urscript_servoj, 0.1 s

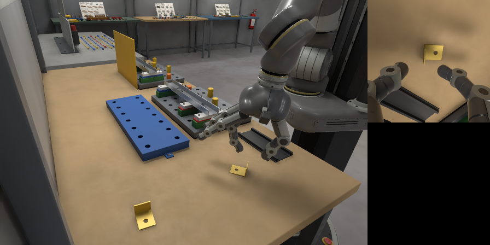R joints -45 11 2 123 -22 53 65, 373 294 941, 8 -5 -100, 89 -45 9, 45, tips 0 -45 176, 30 124 157, 0 24 178, -30 125 157. Torso joints 699. Base. Camera 614 757 1282, -12 -87 -48, -99 12 3
servoj([-0.7798, 0.1859, 0.0312, 2.1409, -0.3779, 0.9328, 1.1262])
rq_move(179)
set_thumb([0.000, -0.045, 0.176])
set_index([0.030, 0.124, 0.157])
set_middle([0.000, 0.024, 0.178])
set_ring([-0.030, 0.125, 0.157])
set_torso([0.699])
set_base([0.000, 0.000, 0.0000])

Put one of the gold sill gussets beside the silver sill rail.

servoj([-0.7916, 0.2090, 0.0352, 2.1470, -0.3696, 0.8941, 1.1751])
rq_move(203)
set_thumb([0.000, -0.032, 0.176])
set_middle([0.000, 0.021, 0.178])
set_base([0.000, 0.000, 0.0001])
